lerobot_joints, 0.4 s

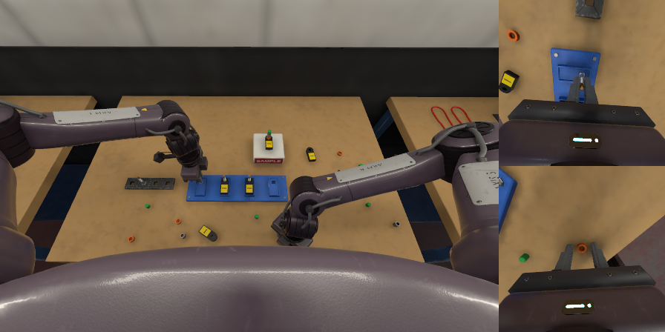R joints 71 34 -121 121 -60 -34 37, 247 -118 14, 0 0 -100, -71 -71 0, 35. L joints 81 40 -109 96 -66 -10 56, 450 179 61, 0 0 -100, 100 1 0, 8. Torso joints 867. Base. Head 0 60. Camera 123 0 701, 50 0 -86, 0 -100 0
{"right_j1.pos": 71.1, "right_j2.pos": 34.2, "right_j3.pos": -120.6, "right_j4.pos": 120.9, "right_j5.pos": -60.1, "right_j6.pos": -34.0, "right_j7.pos": 36.8, "right_grip.pos": 32, "left_j1.pos": 80.9, "left_j2.pos": 39.6, "left_j3.pos": -109.0, "left_j4.pos": 96.2, "left_j5.pos": -65.9, "left_j6.pos": -9.7, "left_j7.pos": 56.1, "left_grip.pos": 7, "t1.pos": 867.0, "forward.pos": 0.0, "left.pos": 0.0, "turn_left.pos": 0.0, "pan.pos": 0.0, "tilt.pos": 59.6}

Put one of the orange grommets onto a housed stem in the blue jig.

{"right_j1.pos": 71.2, "right_j2.pos": 34.1, "right_j3.pos": -120.6, "right_j4.pos": 120.9, "right_j5.pos": -60.1, "right_j6.pos": -33.9, "right_j7.pos": 36.8, "right_grip.pos": 0, "left_j1.pos": 80.6, "left_j2.pos": 39.5, "left_j3.pos": -109.1, "left_j4.pos": 95.8, "left_j5.pos": -65.5, "left_j6.pos": -9.9, "left_j7.pos": 55.8, "left_grip.pos": 0, "t1.pos": 866.9, "forward.pos": 0.1, "left.pos": 0.0, "turn_left.pos": 0.0, "pan.pos": 0.2, "tilt.pos": 59.5}
